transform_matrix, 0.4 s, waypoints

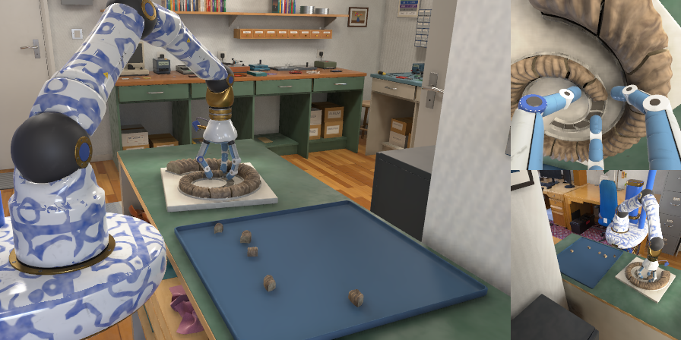R 478 402 36, 0 0 -100, 100 -4 0, 46, tips 0 -31 147, 27 16 147, -27 16 147. Base. Camera 78 -716 441, 39 86 -32, 91 -41 2
matrix: 0.043 0.999 0.003 0.478 0.999 -0.043 -0.003 0.402 -0.003 0.003 -1.000 0.036; gripper: 0.046; thumb: 0.000 -0.031 0.147; index: 0.027 0.016 0.147; middle: -0.027 0.016 0.147
base: 0.000 0.000 0.000

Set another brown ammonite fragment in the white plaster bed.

matrix: 0.040 0.999 0.004 0.470 0.999 -0.040 -0.002 0.392 -0.001 0.004 -1.000 0.035
